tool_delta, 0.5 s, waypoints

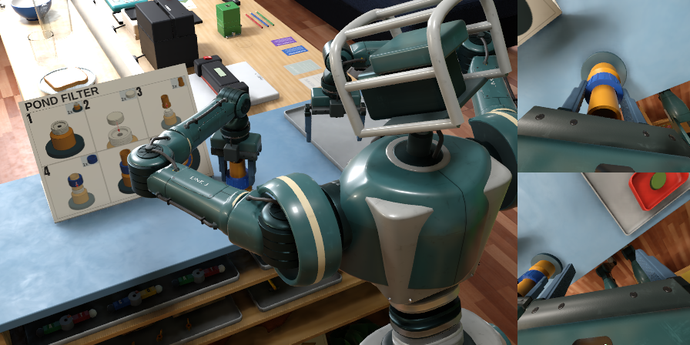R 158 834 1267, 1 100 -1, 100 -1 -1, 110. L -75 915 1215, 0 100 0, 96 0 -27, 57. Base. Camera 1002, -2 60 80, 100 3 0

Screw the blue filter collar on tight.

R500500500 L501500501500500493515 B500500500
